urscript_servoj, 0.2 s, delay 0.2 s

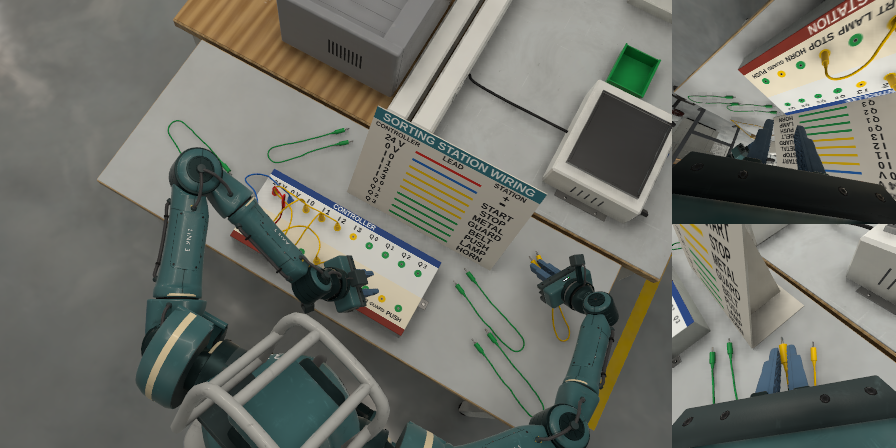R joints 64 46 -82 47 131 -53 99, 616 -335 93, 37 58 -72, 85 -53 0, 10. L joints 98 28 -118 133 37 -55 81, 364 -3 195, 43 -44 -79, 71 70 0, 30. Torso joints 471. Base. Camera 100 -52 1511, 25 13 -96, 48 -88 1
servoj([1.1170, 0.8031, -1.4283, 0.8161, 2.2798, -0.9273, 1.7301]) # right
rq_move(231) # right
servoj([1.7122, 0.4879, -2.0574, 2.3270, 0.6511, -0.9535, 1.4156]) # left
rq_move(186) # left
set_torso([0.471])
set_base([0.000, 0.000, 0.0000])

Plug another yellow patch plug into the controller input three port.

servoj([1.2738, 0.7633, -1.4668, 0.7146, 2.1724, -1.2514, 1.6100]) # right
rq_move(255) # right
